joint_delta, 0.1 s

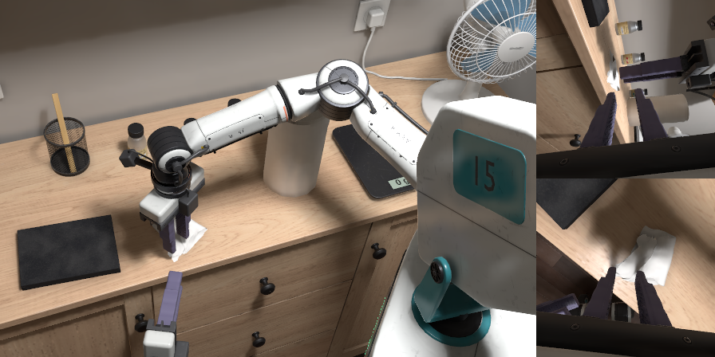R joints 107 22 -117 74 -69 77 55, 550 -149 880, -1 -3 -100, -16 -99 3, 31. L joints 61 40 -93 97 26 17 -53, 502 -55 884, 32 -94 -9, 3 -8 100, 30. Torso joints 306. Camera 176 516 1962, 19 -62 -76, -92 -39 9

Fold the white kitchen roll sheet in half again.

R502496484510501483489489 L502500500501500500501500 T499
